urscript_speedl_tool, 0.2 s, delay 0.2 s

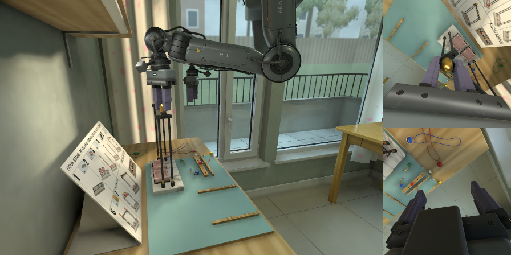R 4 165 1078, 0 100 0, 24 0 97, 94. L -101 127 658, 0 100 0, -77 0 64, 31. Base. Camera 472, -1 30 96, 100 2 0

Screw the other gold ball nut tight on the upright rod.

speedl(in_tool([0.000, 0.000, 0.000, 0.00, 0.00, 0.00]), a=5) # right
rq_move(0) # right
speedl(in_tool([0.000, 0.000, 0.000, 0.00, 0.00, -1.98]), a=5) # left
rq_move(171) # left
set_base([0.000, 0.000, 0.00])
